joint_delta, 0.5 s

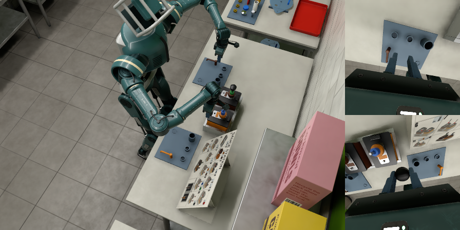R joints 82 38 -76 100 -95 100 61, 464 -156 245, -1 0 -100, 1 -100 0, 34. L joints 66 70 -79 120 -103 84 50, 373 300 147, 0 0 -100, 0 -100 0, 28. Torso joints 462. Base. Camera 664 -1018 1679, -22 46 -86, 91 41 -2

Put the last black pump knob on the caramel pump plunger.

R514349482319471484469466 L407581458487439370436500
